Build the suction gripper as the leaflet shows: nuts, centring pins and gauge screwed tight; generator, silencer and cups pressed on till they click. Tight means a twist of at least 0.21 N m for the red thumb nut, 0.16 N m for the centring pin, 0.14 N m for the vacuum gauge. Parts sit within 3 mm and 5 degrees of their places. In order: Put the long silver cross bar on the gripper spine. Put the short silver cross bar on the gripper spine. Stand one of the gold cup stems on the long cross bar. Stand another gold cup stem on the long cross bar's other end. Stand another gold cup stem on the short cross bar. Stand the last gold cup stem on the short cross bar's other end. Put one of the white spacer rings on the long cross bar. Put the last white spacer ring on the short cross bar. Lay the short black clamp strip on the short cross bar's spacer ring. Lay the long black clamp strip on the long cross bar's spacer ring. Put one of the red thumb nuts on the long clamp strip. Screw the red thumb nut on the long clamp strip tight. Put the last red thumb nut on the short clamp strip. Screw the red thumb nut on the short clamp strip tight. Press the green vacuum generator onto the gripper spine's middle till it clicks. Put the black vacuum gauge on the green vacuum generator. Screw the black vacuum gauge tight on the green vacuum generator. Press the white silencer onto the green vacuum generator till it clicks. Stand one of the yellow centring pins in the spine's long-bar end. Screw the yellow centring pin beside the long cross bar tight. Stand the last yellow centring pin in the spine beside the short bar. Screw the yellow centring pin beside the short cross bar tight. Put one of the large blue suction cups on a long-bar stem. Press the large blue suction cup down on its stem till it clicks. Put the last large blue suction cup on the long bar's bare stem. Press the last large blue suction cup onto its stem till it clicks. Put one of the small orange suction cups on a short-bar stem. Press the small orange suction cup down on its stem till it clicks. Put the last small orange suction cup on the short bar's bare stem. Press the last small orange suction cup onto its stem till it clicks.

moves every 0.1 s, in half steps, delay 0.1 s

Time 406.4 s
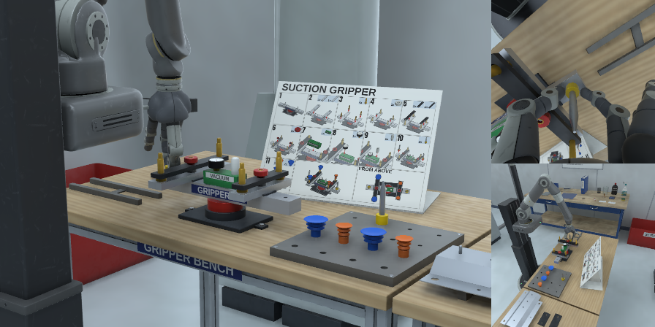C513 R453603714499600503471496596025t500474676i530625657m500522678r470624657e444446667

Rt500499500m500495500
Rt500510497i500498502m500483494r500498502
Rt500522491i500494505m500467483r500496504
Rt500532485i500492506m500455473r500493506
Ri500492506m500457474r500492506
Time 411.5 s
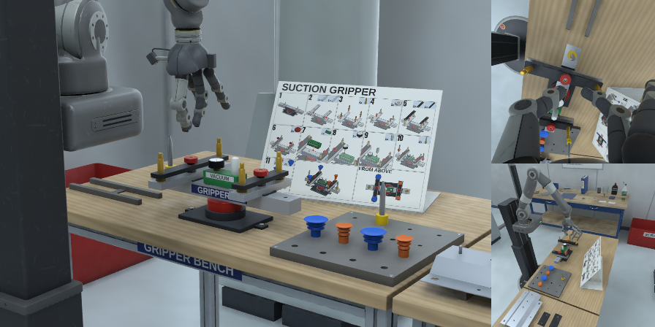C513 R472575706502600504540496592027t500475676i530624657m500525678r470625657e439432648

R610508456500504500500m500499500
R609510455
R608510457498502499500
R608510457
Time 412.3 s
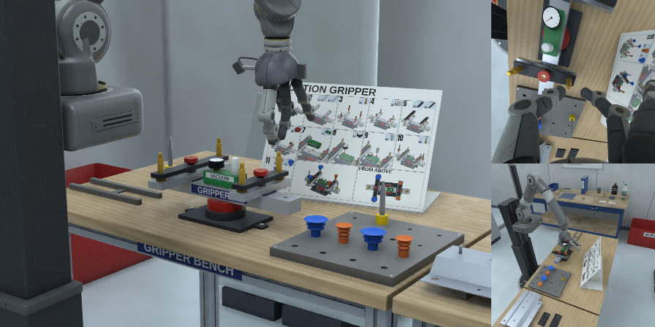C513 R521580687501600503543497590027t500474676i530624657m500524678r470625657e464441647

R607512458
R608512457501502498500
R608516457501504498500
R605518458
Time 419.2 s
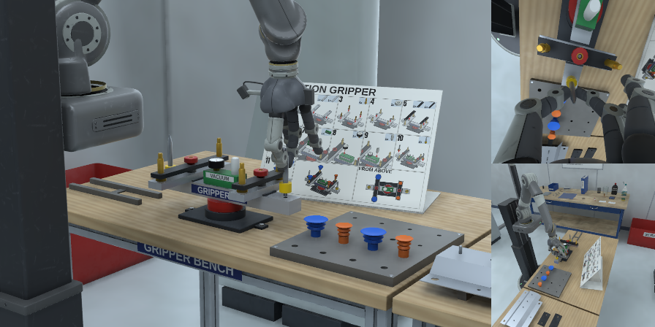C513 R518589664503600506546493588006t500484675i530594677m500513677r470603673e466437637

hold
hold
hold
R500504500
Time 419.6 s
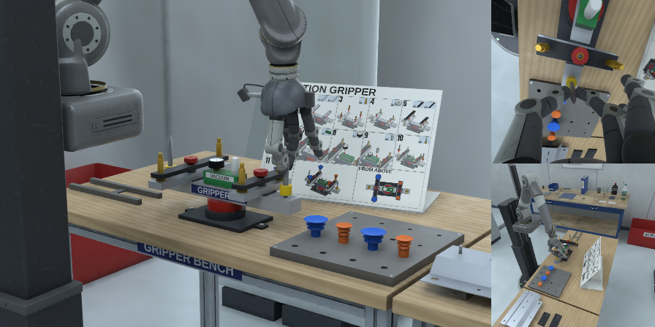C513 R518590663503600506546493588006t500484675i530594677m500513677r470603673e467438637

R500508500
hold
hold
hold
R500502500500544500500
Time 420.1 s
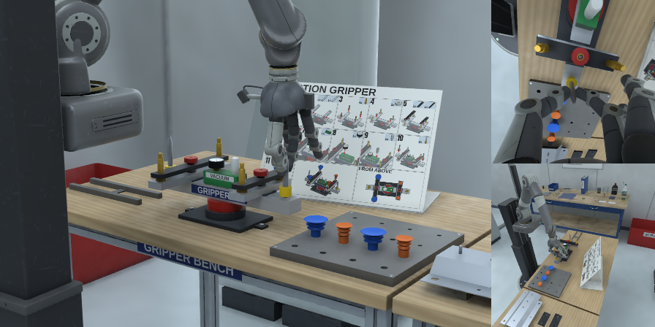C513 R518591664503600506546493588006t500484675i530594677m500513677r470603673e468438637

R500502500500588500500e470504548
R500502500500602500500
R500502500500604500500
R500502500500604500500
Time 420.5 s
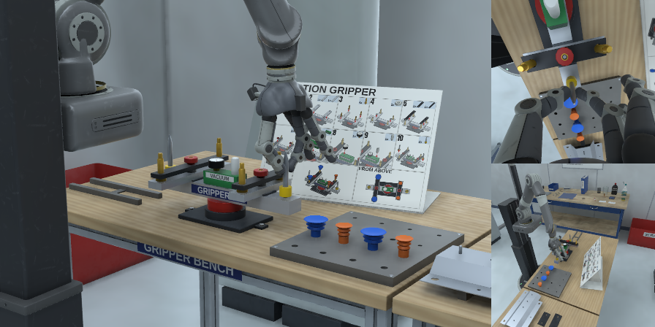C513 R518591664506600504590493544006t500484675i530594677m500513677r470603673e461439648

R500502500499602502500
R500502500497602501500
R500500500498602499500
R500500500498602499500
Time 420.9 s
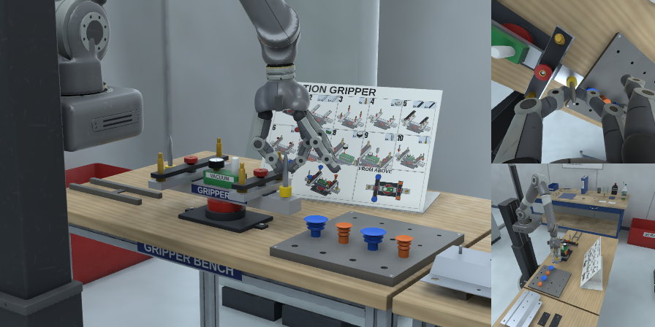C513 R518591664506600498594494466006t500484675i530594677m500513677r470603673e454444660

R500502500500602500500
R500502500500602500500
R500502500500602500500
R500502500498600499500
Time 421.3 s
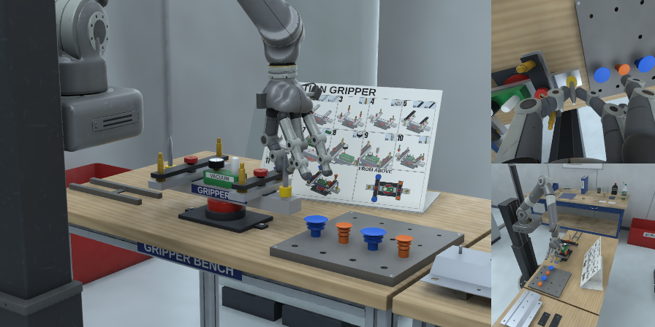C513 R518591664503600494541494409006t500484675i530594677m500513677r470603673e448451672

R500502500498600499500
R500502500500602500500
R500502500500602500500
R500500500500600500500
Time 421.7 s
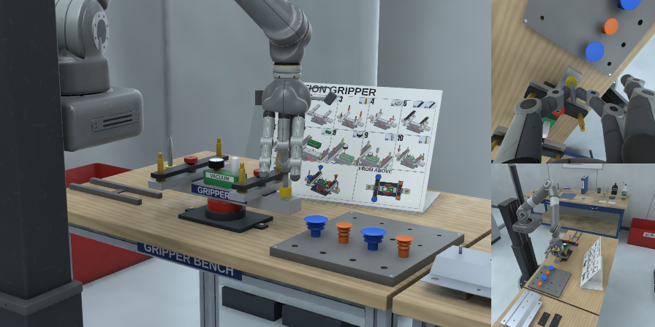C513 R518591664497600494455493411006t500484675i530594677m500513677r470603673e444461682

R500500500500592500500
R500500500500558500500
hold
hold
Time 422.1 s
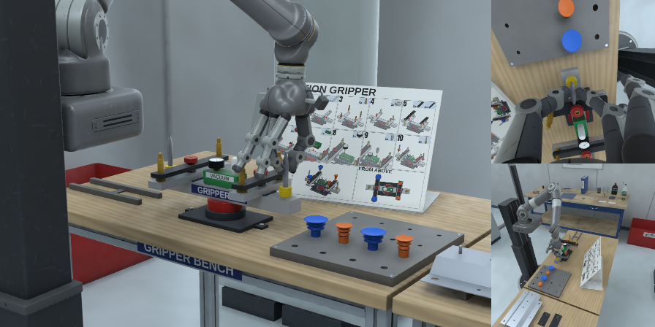C513 R518591664495600496420493440006t500484675i530594677m500513677r470603673e442466686

hold
R500502500t500507497m500490496r500503498
R500502500500498500500t500499500m500499500r500501500
Rt500498500m500501500
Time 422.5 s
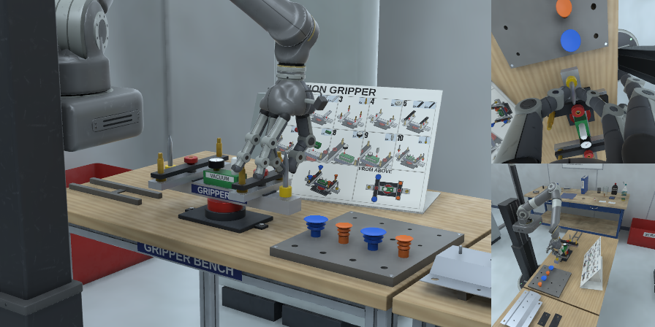C513 R518591664495600496421493439007t500484675i530594677m500513678r470603674e442466686

R500500500500490500500t500497500m500502500
R498500499499454502500t500497500m500502500
R498500499499418502500i500502499m500502500
R500498500497402501500i500504498m500502500r500501500
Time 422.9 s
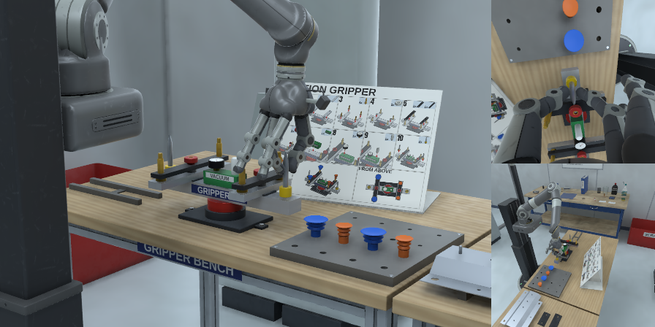C513 R518591664495600494438492422012t500481675i530594677m500516678r470603673e444462683

R500498500497396501500i500512494m500502500r500509494
R499498502497396501500i500518489r500512492
R500498500498396499500i500519489r500512491
R498498499498396499500i500516489m500501500r500509493
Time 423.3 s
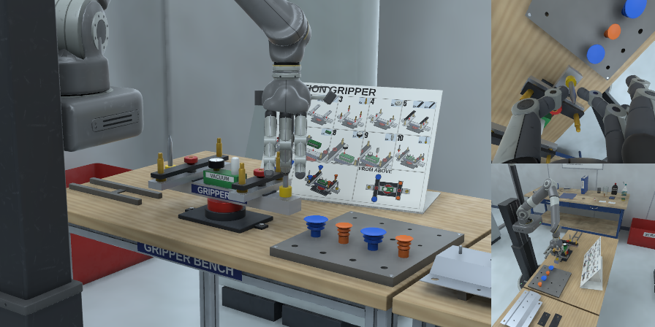C513 R518591664501600491514491401015t500480675i530608669m500518678r470610669e446453674

R498498499498396499500i500512491r500512490
R498498499498396499500i500508493r500512490
R498498499499398497500
R499498497499398497500
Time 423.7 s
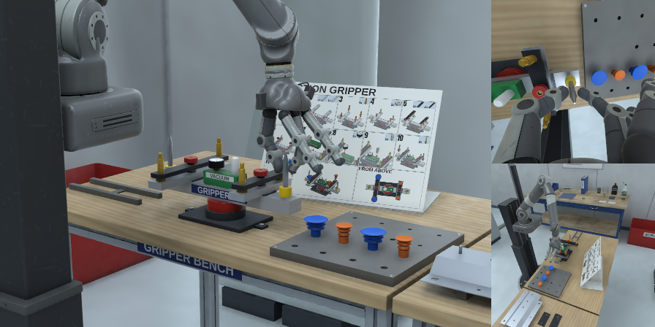C513 R518590664509599494582489443016t500480675i530623659m500519678r470620661e450444662

R501498498499398497500r500503497
R501498498501400498500
R501498498501402498500
R499498497501404498500r500503497
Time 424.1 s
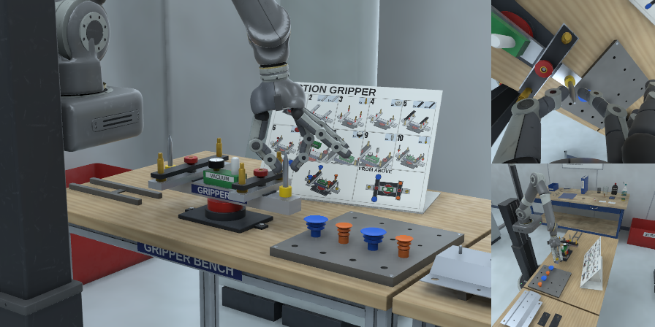C513 R518590664513599502597487518016t500480675i530624657m500519678r470622659e459438647

R498498499503408499500
R500500500503410499500
R501500498503410499500
R501498498502426501500
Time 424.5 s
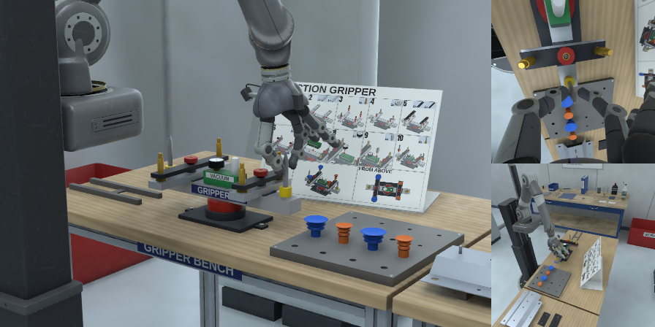C513 R518590664510599512560485578016t500480675i530624657m500519678r470622659e467436632

R501498498502462501500
hold
hold
R500502500
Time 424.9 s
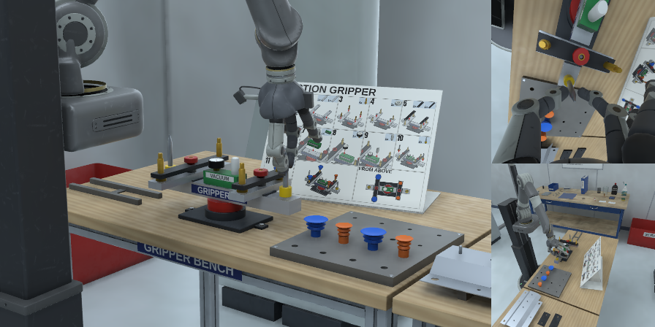C513 R518590664506599515538484591016t500480675i530624657m500519678r470622659e470437628

Rt500504500m500495500r500503497
hold
R500500500500502500500m500495500
Rt500498500m500495500r500503497
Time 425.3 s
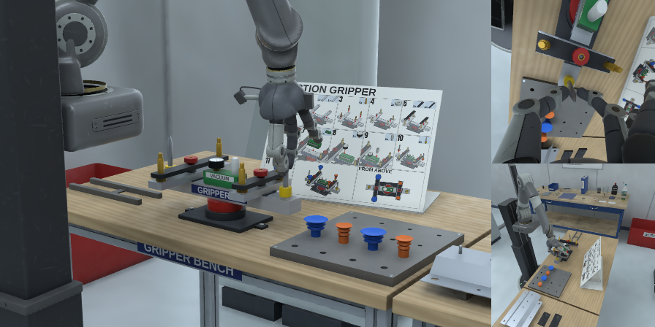C513 R518590664506599515538484591010t500481676i530624657m500515678r470622660e470437629

R499500502500502500500m500498500
Rt500505498i500499501m500493497r500502498
R498500499500516500500t500512496i500494505m500487493r500499501
R498500499500552500500t500516494i500493506m500480490r500495504
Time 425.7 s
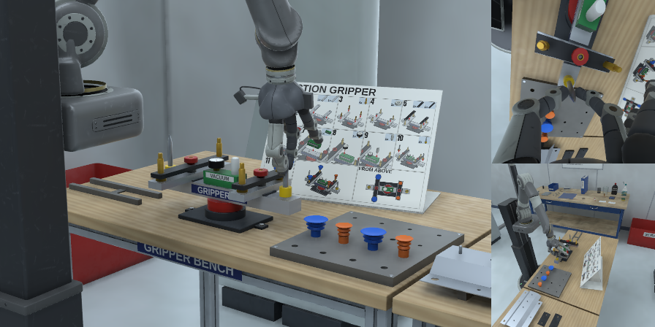C513 R518590664507599514541484590009t500481675i530624658m500512678r470620661e469437629

R500500500500580500500i500492506r500493506
R499498502500586500500i500492506r500492506
R499498502500586500500i500492506r500493505
R500498500498586499500i500492505r500495503
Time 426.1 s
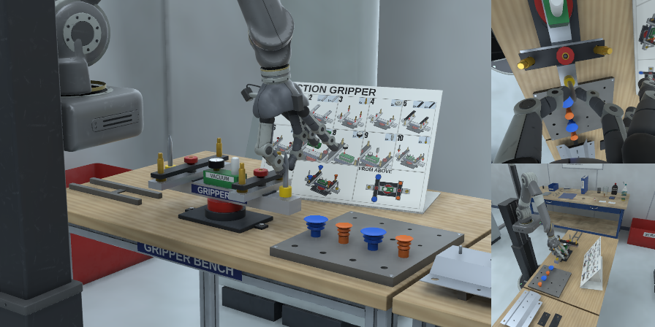C513 R518590664513599509584484552006t500483675i530614665m500512677r470612668e461437641

R499498502498586499500i500492505r500498501
R499500502498588499500i500492505e451522578
R500500500500592500500i500492505
R500498500498600499500i500492505
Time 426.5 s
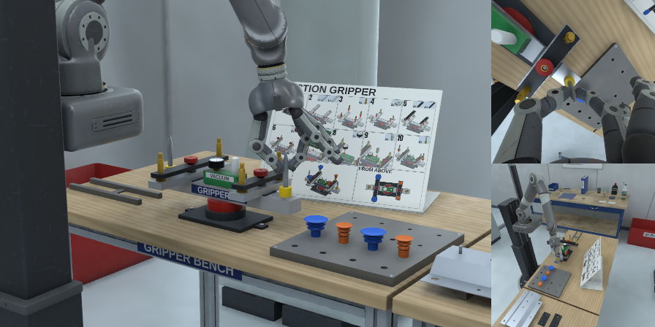C513 R518590664515599498598485486006t500483675i530605671m500512677r470603673e451441658

R502500501498608499500i500492504
R502500501498612499500
R500498500498612499500
R501500498498610499500i500498501
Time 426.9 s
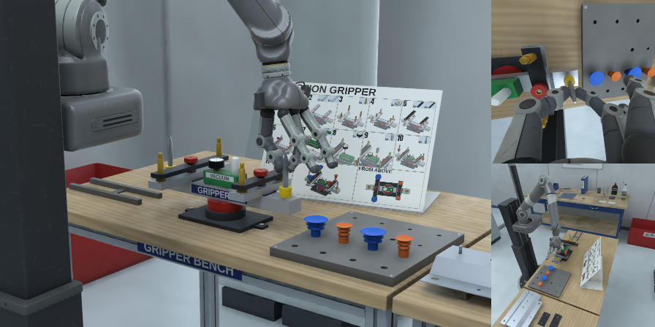C513 R518590664508599487555485418006t500483675i530596676m500512677r470603673e443453675

R501500498500612500500
R501498498500612500500
R501500498500582500500
R500500500500534500500
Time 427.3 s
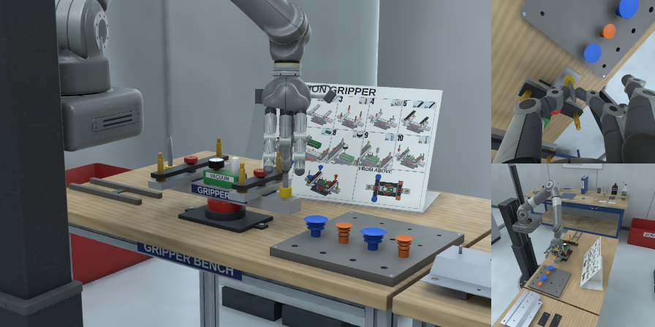C513 R518590664496599485475484404006t500483675i530595676m500512677r470603673e442464685

hold
hold
Rt500509497m500486494r500504498
R498498499500490500500t500503499m500496498r500501499
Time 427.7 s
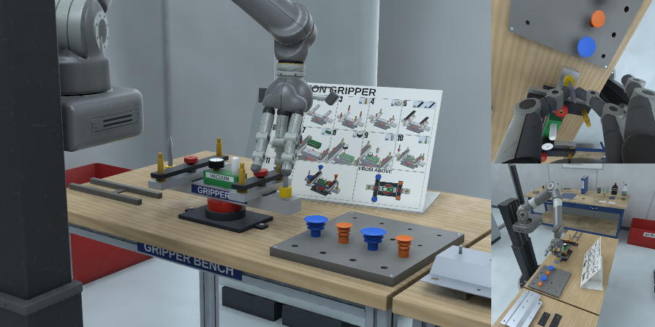C513 R518590664495599486468485407006t500483675i530595676m500512677r470603673e442465685

R498498499500450500500t500499500m500501500r500501500
R498500499500408500500t500498500m500502500r500499501
R498500499500392500500t500497500m500502500r500496503
R499498497500388500500
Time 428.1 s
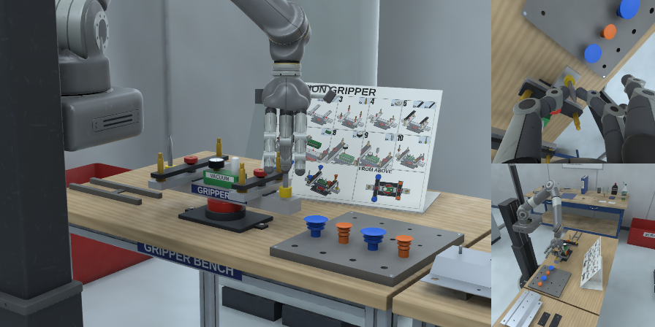C513 R518590664502599485515485402011t500481675i530595676m500515678r470604673e442456678

R499498497500388500500i500504498m500503500r500502499
R498498499501388498500
R498498499501388498500
R501498498500390500500t500501500i500513493r500509494
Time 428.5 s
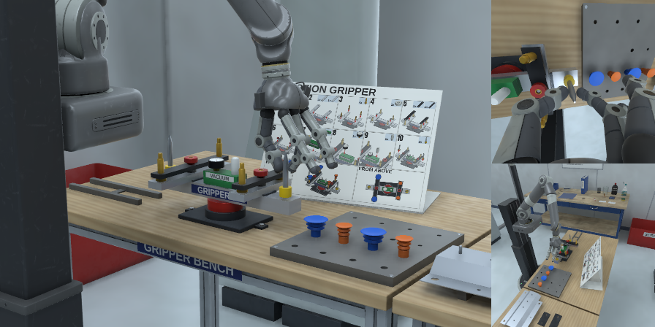C513 R518590664513599492585484450015t500479675i530598675m500517678r470603673e448443663

R501500498500400500500t500500501i500516490m500501500r500514490
R501500498500410500500i500516490r500511492
R500498500502414501500i500514490
R498498499501414503500r500505496
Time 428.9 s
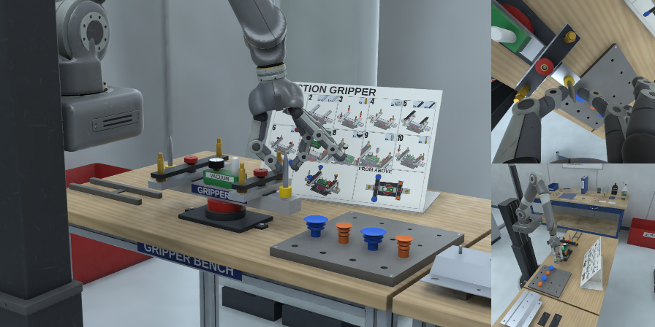C513 R518590664516599503596484523016t500479676i530614665m500518678r470613667e458437646

R501500498501414503500i500506495r500505496
R501500498502414501500i500504496
R501500498502412501500i500503497r500512490
R501500498502426501500i500503497
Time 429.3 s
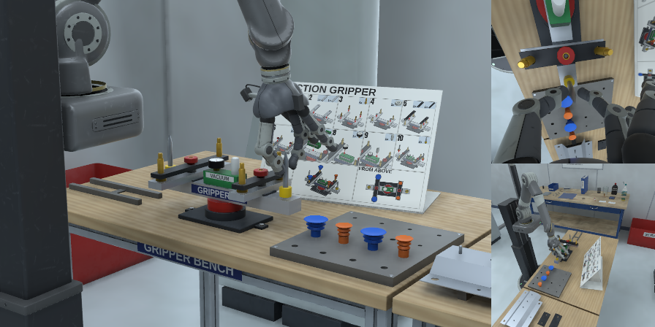C513 R518590664510599512560484579016t500479676i530622659m500518678r470614666e467436632

R501500498501462503500r500509492
hold
hold
R499500502500502500500
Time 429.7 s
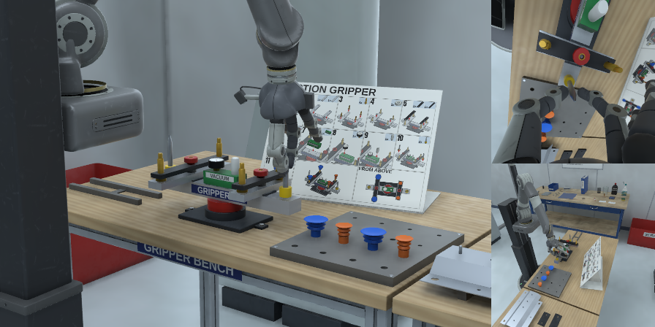C513 R518590664506599515538484591016t500479676i530624657m500518678r470624657e470437628

R500500500
hold
Rt500506499m500496500
hold
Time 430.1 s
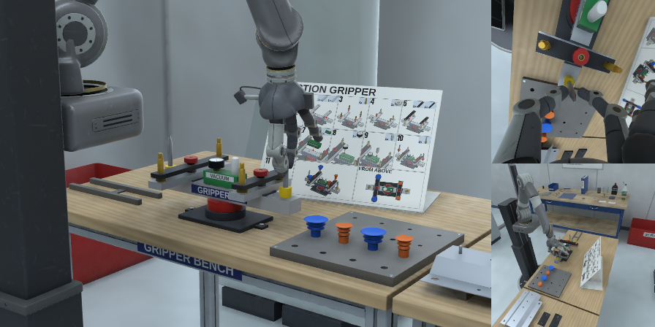C513 R518590664506599514538484591015t500480676i530624657m500518678r470625657e470437629

R500500500500502500500t500503499m500496500
Rt500500499m500495500
R500500500500502500500t500499500m500495500
R500500500t500503499m500498499
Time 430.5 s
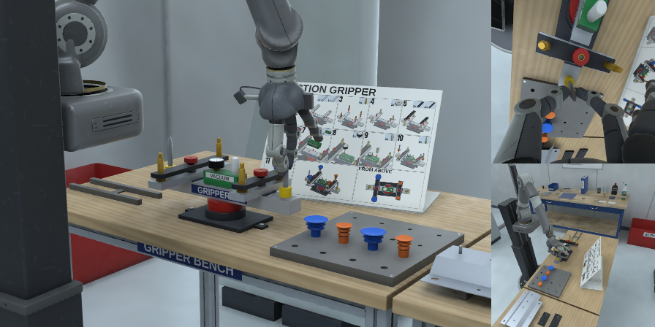C513 R518590664506599514539484591010t500481676i530624657m500514678r470625657e470437629

R500500500500516500500t500509497i500497503m500491496r500496504
R500500500500554500500t500514495i500494505m500484492r500493506
R499500502500582500500t500516494i500493506m500480490r500493506e460498560
R499498502498588499500i500492506m500480490r500492506
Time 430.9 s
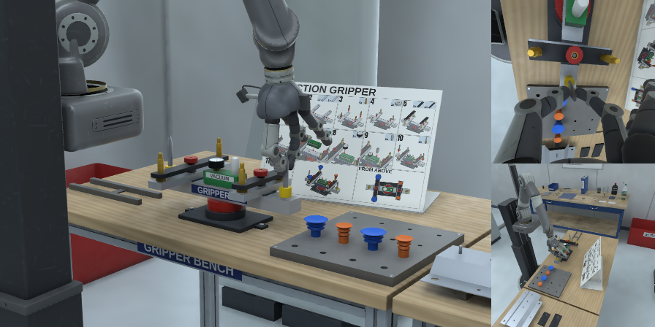C513 R518590663510599512569485571007t500483676i530620661m500513677r470619662e465436636

R499498502498590499500i500492506r500492506
R499498502500588500500i500492506r500492506
R499498502501586498500i500492505r500492505
R501498503498588499500i500492505r500492505
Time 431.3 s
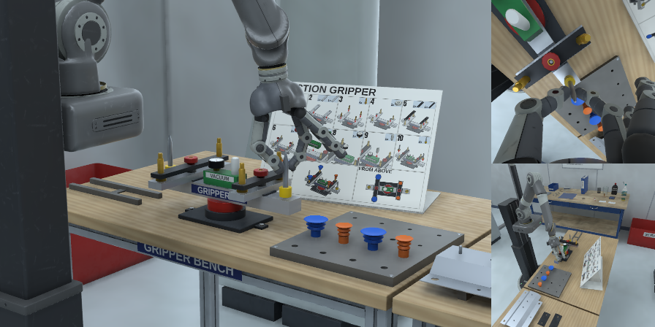C513 R518590663515599503598485511006t500484676i530611668m500513677r470610668e456438650

R501500503498594499500i500492505r500492505
R502500501498602499500i500492505r500492505
R502498501498608499500i500492504r500493504
R502498501498610499500i500492504r500496502
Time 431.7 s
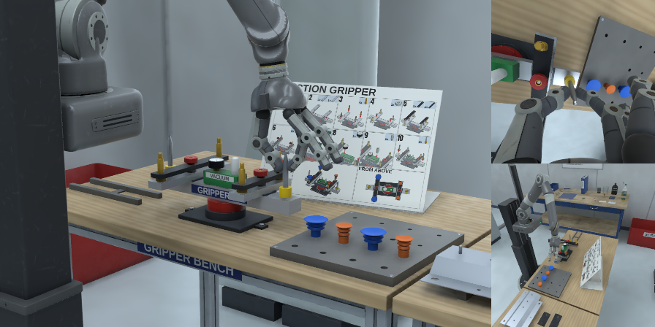C513 R518590664512599491577485438006t500483676i530601673m500513677r470601674e445447668

R503498499498612499500
R503500499498612499500
R503500499498612499500i500498501r500498500
R501498498500610500500
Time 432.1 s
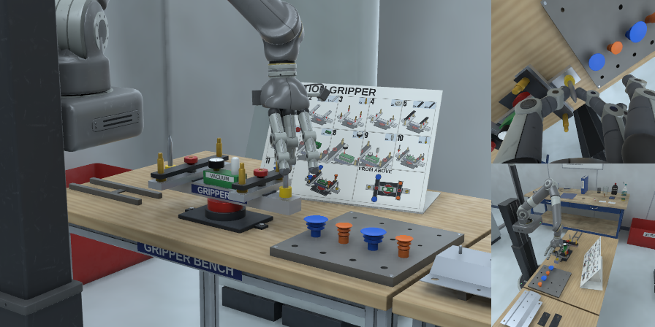C513 R518590664500599484501484401006t500483676i530596676m500513677r470598675e441461683

R501498498500576500500r500497501
R501498498500532500500
hold
hold
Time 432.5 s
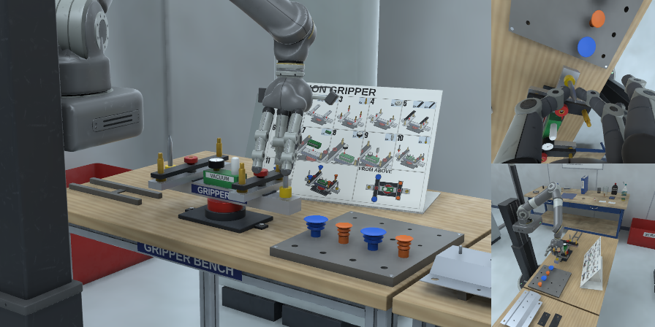C513 R518590664495599486467485407006t500484676i530595676m500513677r470596676e441466686

hold
hold
R499496497
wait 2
Rt500509496m500487494r500499500
R499496497500490500500t500502499m500497499r500499500
R499496497500450500500t500499500m500501500r500501500
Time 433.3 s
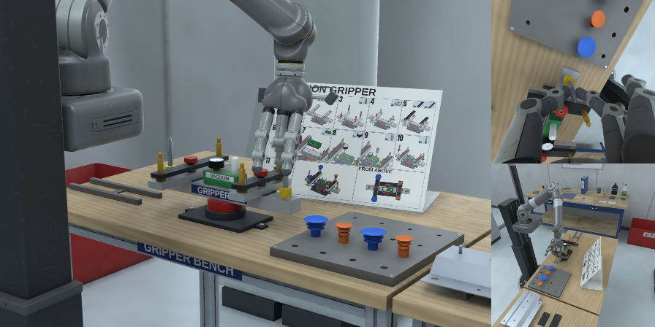C513 R518590664495599485469485406007t500483676i530595676m500513677r470595676e441465685

R499498497500408500500t500498500m500502500r500501500
R499498497500390500500t500497500m500503500
R496498498500388500500
R496498498500388500500
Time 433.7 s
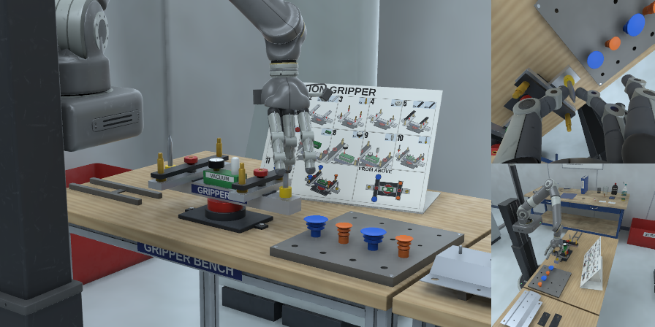C513 R518590663505599486536485408013t500479676i530595676m500515678r470596676e442453676

R498500499500388500500
R500500500500388500500i500513493m500502500r500513493
R500498500500390500500i500517491r500518489
R499498497500398500500i500517490r500522486
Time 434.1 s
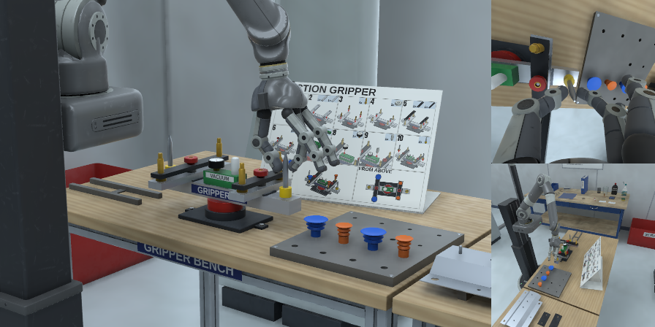C513 R518590663514599495594485469015t500479676i530601673m500517678r470602673e450441659

R499498497502410501500i500516489m500501500r500516489
R500498500502414501500i500513490r500511492
R501500498502414501500i500510492r500507495
R501500498502414501500i500506495
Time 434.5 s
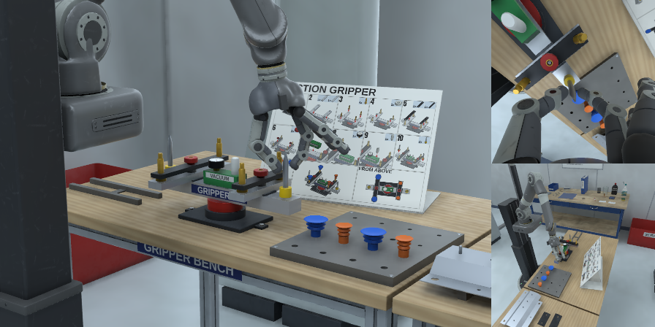C513 R518590663515599506591484539016t500479676i530620661m500518678r470621660e460437643

R501498498502414501500r500502498
R500498500502412501500
R500500500501426503500r500502498
R501500498499462502500
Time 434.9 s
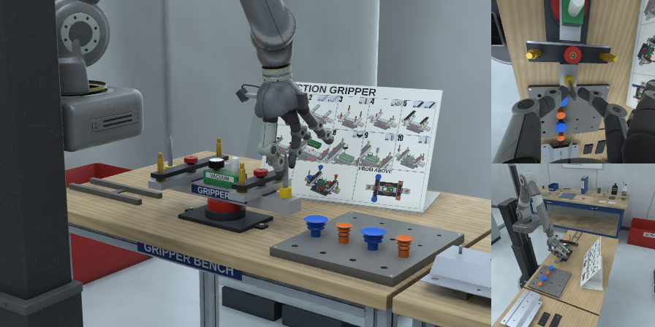C513 R518589663508599514547484587017t500479676i530625657m500518678r470622660e468436630

Rr500504496
R499500502
R500500500502502501500
hold
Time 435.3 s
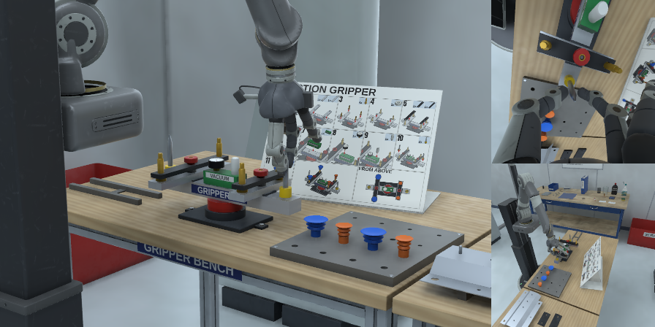C513 R518589664506599514538485591017t500479676i530625657m500518678r470622659e469436629

Rr500504496
hold
Rr500503497
R499502502
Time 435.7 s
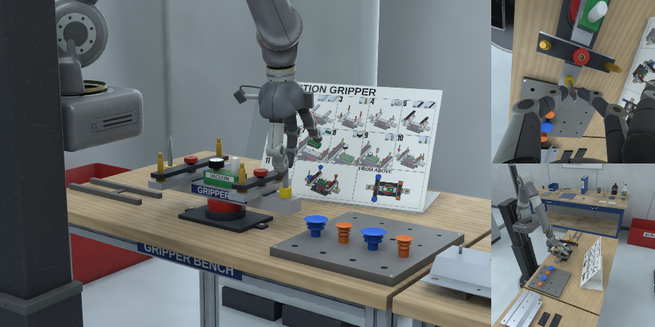C513 R518589663506599515538484591017t500479676i530625657m500518678r470622659e469436629

R499504502
Rr500503497
hold
hold
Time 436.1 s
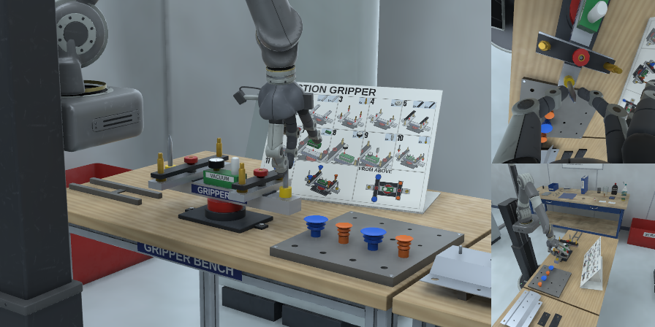C513 R518590664506599515538484591017t500479676i530625657m500518678r470621661e469437629

Rt500506500m500495500
R500500500500502500500
hold
R500498500500502500500t500500499m500495500
Rt500504499m500497499
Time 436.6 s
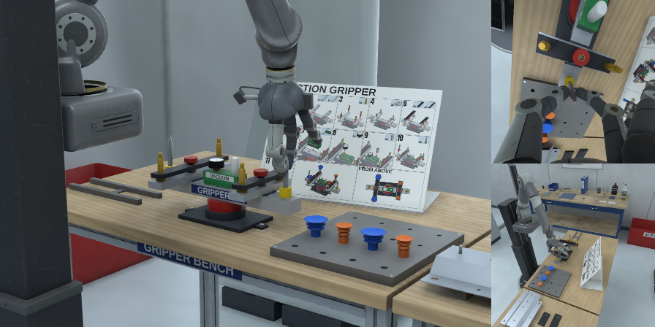C513 R518590663506599515539484591010t500482677i530625657m500515678r470621661e469437629

R501500503500508500500t500509496i500497502m500489495r500501499
R499500502500542500500t500515494i500493506m500482491r500497502
R499500502500576500500t500516493i500492506m500480490r500494505
R499500502498590499500i500492506r500493505
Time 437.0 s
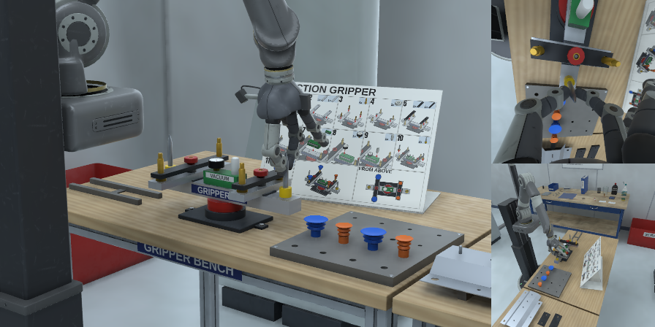C513 R518590664510599512565484574006t500483676i530619662m500513677r470615665e466436635

R499498502498590499500i500492506r500495503
R499498502500588500500i500492505r500496503
R500498500500586500500i500492505r500493504
R500498500498586499500i500492505r500493504
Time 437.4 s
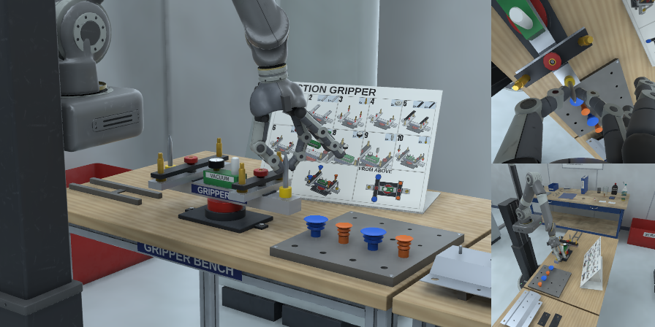C513 R518590664515599503598485515006t500483676i530609668m500513677r470609669e457438649

R500500500498592499500i500492505r500496502e446530585
R500500500498604499500i500492505r500495502
R500498500498610499500i500491504r500495503
R500498500498612499500
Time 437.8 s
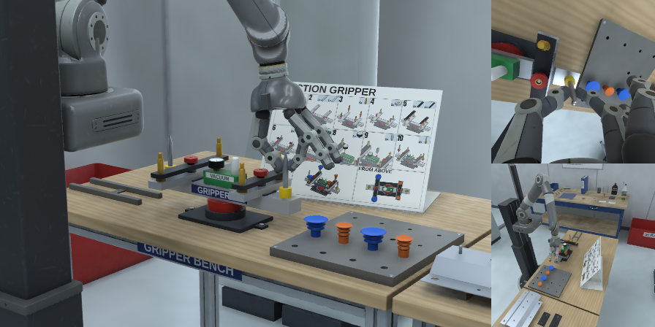C513 R518590664511599490573485433006t500483676i530598675m500513677r470601674e445447668

R500500500498612499500i500495502r500494503
R500500500498612499500r500498501
R501498498500612500500
R499498497500612500500i500499501r500499500
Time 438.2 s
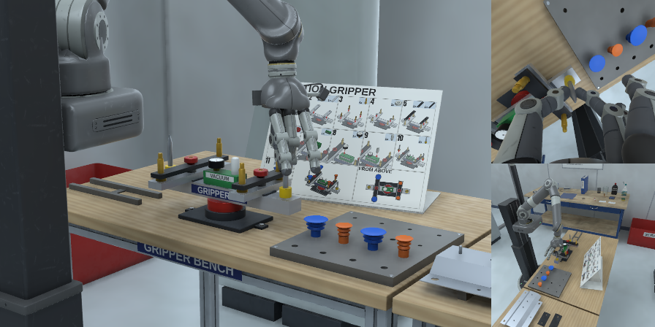C513 R518590664501599485506485401006t500483676i530595676m500513677r470598675e441460682

R499500497500612500500
R498498499500612500500
R498498499500586500500r500498501
R498498499499538502500
